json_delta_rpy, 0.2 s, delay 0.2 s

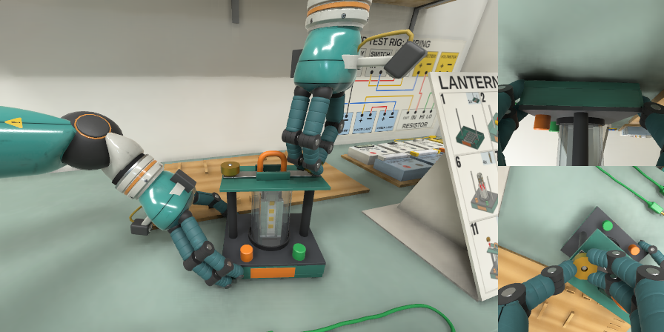R 412 -179 976, 1 0 -100, -49 87 0, 8, tips 0 -12 143, 12 14 145, -12 12 145. L 436 -63 843, -19 -69 -69, 96 -27 0, 103, tips 0 61 145, 12 -59 147, -12 -59 147. Base. Head -16 24. Camera 197 -25 1078, 88 -25 -41, -27 -96 0

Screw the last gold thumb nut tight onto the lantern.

{"right": {"position": {"x": -1.3, "y": 0.3, "z": 0.0}, "rotation": {"roll": 0.0, "pitch": 0.3, "yaw": -25.8}, "grip": 0.00, "thumb": {"thumb_x": 0.0, "thumb_y": 1.0, "thumb_z": -0.3}}, "left": {"grip": 0.70}}
